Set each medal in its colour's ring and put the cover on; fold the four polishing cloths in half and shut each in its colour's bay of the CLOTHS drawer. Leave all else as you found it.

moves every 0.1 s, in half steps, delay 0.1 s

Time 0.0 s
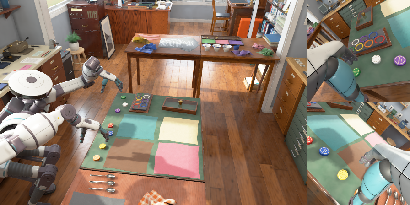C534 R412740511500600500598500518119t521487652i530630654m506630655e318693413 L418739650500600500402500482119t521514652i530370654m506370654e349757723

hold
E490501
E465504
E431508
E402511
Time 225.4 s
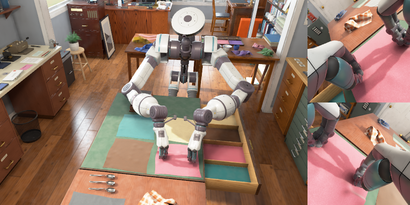C534 R513760500500600496505496400000t521552654i530566656m505563655e458730628 L554761495499600496530504595000t521444651i529430654m506434653e650711598

Rt503523491i499482493m501492496 Lt500499501i500505500m500503501
Rt505536483i498474488m501488493 Li500506500m500505500
Rt505539480i498472486m501487493 Li500506500
Li500508499m500504499
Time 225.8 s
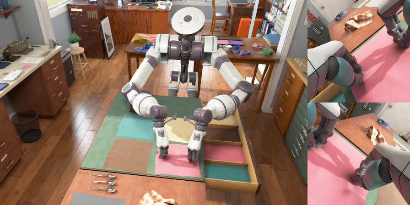C534 R513761501500600496505496400000t521554653i531564655m505560654e458730628 L554761495499600496530504595000t521446653i530431656m505436655e650711598

Rt506537481 Lt501490496i499511496m501505497
Lt503475490i499520492m501510495
Lt505462481i498527486m502514492
Lt506461481i498527487
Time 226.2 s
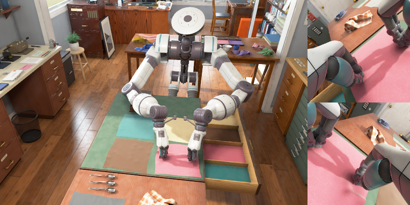C534 R513761501500600496505496400000t521555653i530564655m506560654e458730628 L554761495499600496530504595000t521445653i531435655m506439654e650711598

hold
hold
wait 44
R499500498 L499498498
R499494498 L499492498
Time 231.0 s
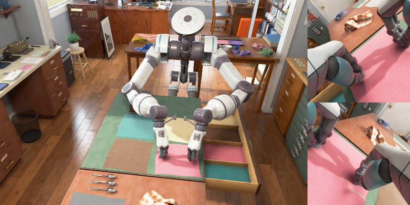C534 R513761500500600496505496400000t521555653i530564655m506560654e458730628 L554761495499600496531504595000t521444653i531435655m508439654e650711598

R501490497 L499488498
R502486499 L498484501
R502486499 L499484503
R500486500 L501486502t500504500i499501499m498497500
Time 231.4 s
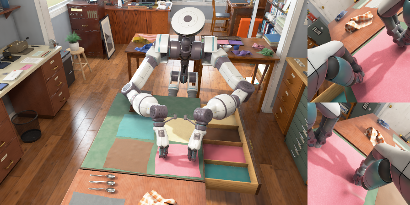C534 R513759500500600496505496400000t521555653i530564655m506560654e458730628 L554759495499600497530504595000t521444653i531434655m508439654e650710597

R500492500t501497500i499500499m499505501 L502492499
Lt500504500i499502499
Lt502488496i499511496m500502499
Rt502514495i499488495m500497498 Lt504477491i499518493m501507497
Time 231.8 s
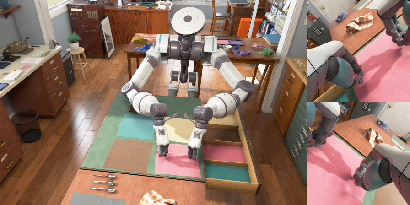C534 R513757500500600496505496400000t521553653i530566655m506562654e458729627 L554756495499600496530504595000t520448653i530434655m506437654e650710597

Rt505529487i499479491m501491495 Lt504478491i499516493m501506497
Rt505530486i499478490m501490495 Lt503487495i499511496m500504498
Rt505525489i499482492m501493496 Lt503488496i499510496m500503498
Rt505524490 Lt503486495i499511496
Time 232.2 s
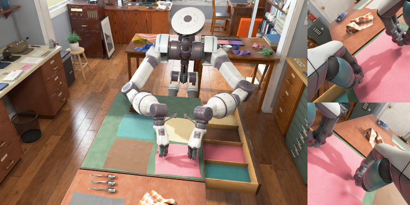C534 R513757500500600496505496400000t519555652i529565655m506562653e458729627 L554756495499600496530504595000t520446652i530435655m506437654e650710597

Lt503487495
Rt506524490 Lt503486495
Rt506522491i502483493m501494497
Lm500504498
Lt503487495
Ri502483493
Lt503488496i499511496m500503499
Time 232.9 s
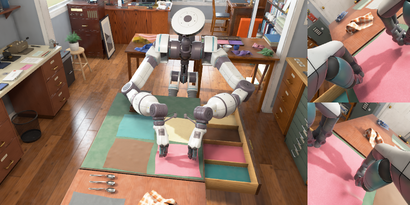C534 R513757500500600496505496400000t519554652i527565655m506563654e458729627 L554756495499600496530504595000t520446652i530435655m506437654e650710597

Rt504511496i501493497m500503500 Lt502498499i500501499m500494501
Rt501477504i501524504m499524504 Lt501527504i500480503m499471504
Rt500449503i501544503m499548503 Lt501547503i501455502m498448502
Rt500448503i501549501m500550501 Lt501558500i500450500m501449499
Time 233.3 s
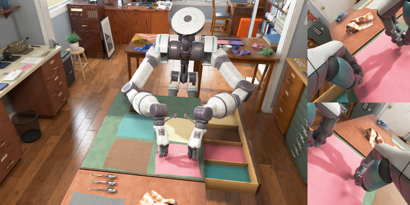C534 R513757500500600496505496400000t520554652i530568655m506568655e458729627 L554757495499600496530504595000t520450653i530431656m505429655e650710597

Rt501457498i499532498 Lm501468497
Ri498520496m501518497 Li499481497m502486498
hold
Rt500496499m500505499
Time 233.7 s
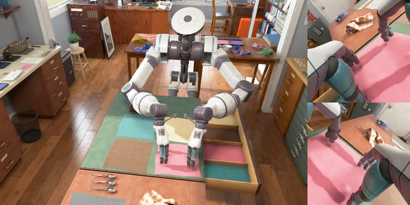C534 R513757500500600496505496400101t521496655i530618656m506619656e458729627 L554757495499600496530504595105t521506654i530381656m506379655e650710597

hold
hold
R499506498503502501500 L499508503502502499500
R501512496504502501500 L499514504504502499500
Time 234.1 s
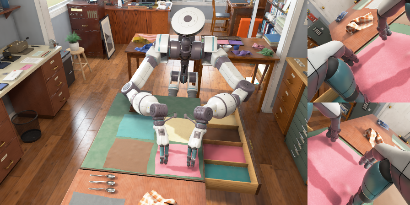C534 R513757500500600496505496400110t521493654i530623654m506623655e458729627 L554757495499600497531504595110t521508653i529377655m506377655e650710597

R501512496 L499516504504500499500
R501510496503500501500 L499514503504500499500
L499508503
hold
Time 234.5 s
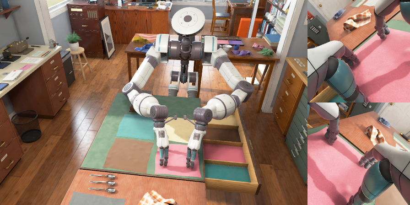C534 R513760499500600499504499400110t521493654i530623654m506623655e460729626 L554760496500600499531501595110t521508653i529377655m506377655e649711597

hold
hold
R500504500 L500502500
R500508500 L499506498
R500510500 L499506498
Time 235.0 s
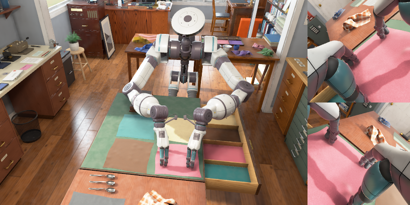C534 R513760499499600499504499400110t521493654i530623654m506623655e460729626 L554760496500600499531501595110t521508653i529377655m506377655e649711597

R498508501 L500506500
hold
L500502500
hold
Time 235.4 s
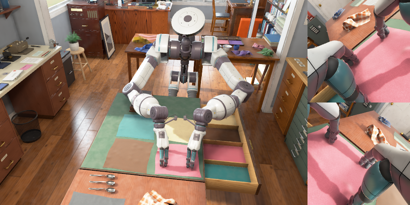C534 R513761499499600499504499400110t521493654i530623654m506624655e460729626 L554761496500600499531501595111t521508653i529377655m506377655e649711597

Lm499500499
Rt500500499
R500504500 L502504499
R500506500m500499500 L502504499
Lt500499500
L499504498m500500501
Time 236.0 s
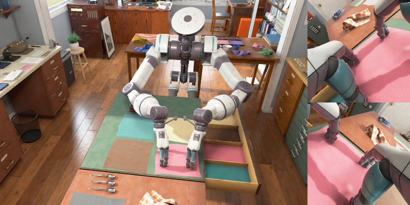C534 R513761500499600498504498400111t521492653i530623654m506624654e460729627 L554761496500600499531501595111t521508653i529377655m505377654e649711597

hold
Rm499499500
Rt500503501i500498500m500498500 Lt500498500m500502500
R499504498t500506501m500499500 L501506496i500499500m500501500
R498504494t500513502i500493501m500496500 L500504494t500488502i500506501m500504500
R497506492t501525502i500486502m500492500 L499504492t501473502i500517502m500509500
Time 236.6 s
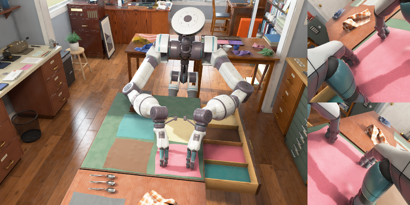C534 R513761499499600499504499400108t521494653i530621654m506624654e460729626 L554761495500600499531501595109t521506653i529376655m506378654e649712597

R499506492t502538500i500477502m500487500 L501504491t502459500i500526502m500514500
R499506492t502542498i500477501m500486500 L499506492t502461498i500523501m500514500
R499510490t502536496i500481499m500488500 L499508492t502470495i500519498m500512499
R497512491t502526493i500482496m500484499 L497510491t501478492i500522494m500519498
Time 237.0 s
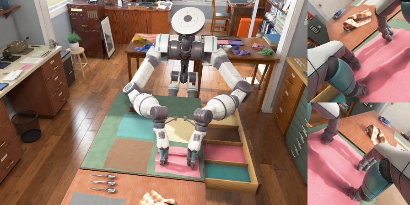C534 R513760498500600499504499400054t522529654i530599657m506609654e461729626 L554760494500600499531501595050t523467654i529400657m506393654e648711597

R496510495t501518494i500481496m500479498 L498508494t500490495i500515496
R497510497t500501499i500489497m500488499 L499506496t499506500i500505498m500506500
R499508496t498486503i500499499m500495500 L501502496t498516504i500497501m500502501
R498506494t498471505i500511501m500506501 L500502494t498525505i500490502m500496502
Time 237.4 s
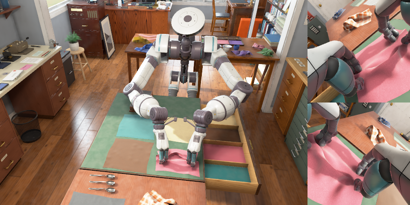C534 R513761497500600498504498400020t523547649i530585653m506590653e462729625 L554761493500600499531501595026t523457649i530414653m506407653e647711597

R498504494t498481504i500506502m500499502 L500502494t499515503i500494501m500501501
R498506494t499480503i500506501m500502501 L498504494t499513502i500491501m500498501
R498508494t499484502i500501500m500499500 L498506494t500506501i500497500m500502500
R498510494t499480502i500504500m500504500 L497506492t500510501i500497500m500497500
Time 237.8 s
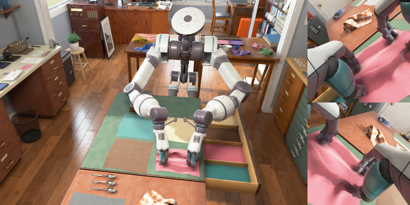C534 R512761496500600499504499400043t522529652i530592655m506592655e463728624 L553761492500600499531501595048t521474653i530406655m506406654e646711596

R500510494t499485501i500499500m499500500 L497508492t500508500i500501500m500499500
R498510494500500500500t499483500i500502500m500503500 L499508492t500511500i500498500m500496500
R498510494t499486500i500501500m500501500 L500506494t500508500i501500500m500499500
R496510495t499484500i500505500m500504500 L500506494t500510500i500496500m500496500
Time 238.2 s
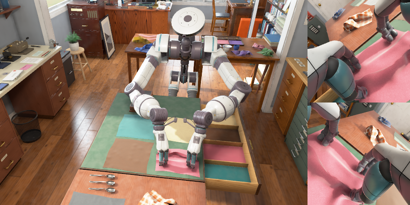C534 R512761494500600499504499400055t522519653i530594655m506595654e464727623 L553761490500600500531500595055t522480653i530405655m506405654e644711596

R498508494 L498506494i500496500
Li500496500m500496500
R498508501t499492500 Lt499504500i500497500
Rt500504500i500497500m500498500 Lt499502500
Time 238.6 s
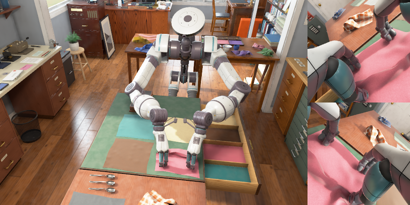C534 R512761493500600500504500400066t521512653i530598655m506598654e465727623 L553761489500600500531500595064t522486653i530402654m506402654e643711596

Rt501515499i500491499m500495499 Lt499500500i499500500
Rt501525497i500486498m500492498 Lt500492500i500505500m500502500
Rt501528496i500485498m500492498 Lt501485499i500510499m500505499
Rt500497500i500508501m500505501 Lt501479498i500512499m500507499
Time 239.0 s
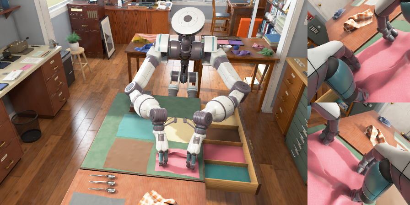C534 R512761494500600500504500400043t522526652i530587653m506592653e465727623 L553761489500600500531500595061t521484653i530403655m506401654e643711596

Rt499485502 Lt501484498
Rt499479502i500514501 Lt500492499m500505500
Rt499483501i500508500 Lt499513502i500491501m500496501
Rt499487500i500502500 Lt499519502i500486501m500494501
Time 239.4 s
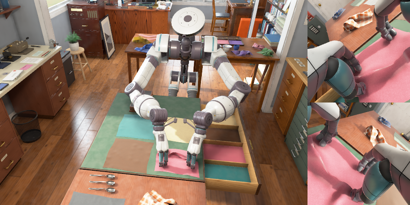C534 R512761493500600499504499400057t521520653i530598654m506598654e464727623 L553761489500600500531501595036t522468651i530413654m506408653e643711596

Lt499521502i500485501
Ri500499500 Lt499517500i500494500
Rt500494501i500499500 Lt500512500i501500500
Rt501495501 Li500503500
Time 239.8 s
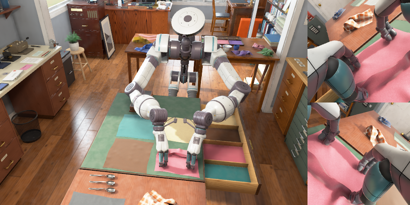C534 R512761493500600499504499400063t521515653i530599654m506598654e465727623 L553761489500600500531500595065t521486653i530399655m506402654e643711596

Lt500503500
Rt501496500 Lt500499500i500503500
Rt501497500 Lt500498500i500503500
Lt500496500i500504500
Rt501497500 Lt500494500
Rt501498500 Lt500493500
Lt500493500i500503500
Rt501498500 Lt500493500
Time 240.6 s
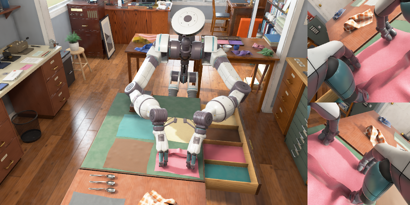C534 R512761494500600499504499400062t521516653i530598654m506598654e465727623 L553761489500600499531501595065t521487653i530402655m506402654e643711596

Rt501499500 Lt500493500
R500506500 L500502500e504494499
R497500499e492496501 L500498500t501494500e504492499
R497496499t501500500 L500494500e504492499
R498490501 L499488498
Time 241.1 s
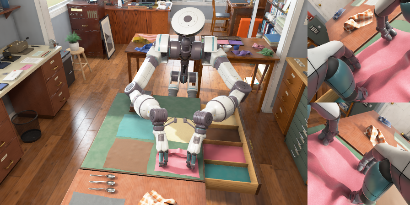C534 R512761494500600500504500400062t521516653i530598654m506598654e464726623 L553761489500600500531500595058t521481653i530403655m506402654e644710595

R501490502t500501500 L500488500t500502500i500498500
Rt500502500 Lt500503500
R502498499
R502500499
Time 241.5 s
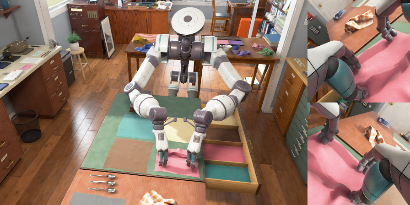C534 R512759494500600499504499400061t522516653i530598654m506598654e463726623 L553759489500600499531501595058t522480653i530403655m506402654e644709595

Lt500501500
hold
hold
R500500513t499501500i500499500m500499500 L501500508
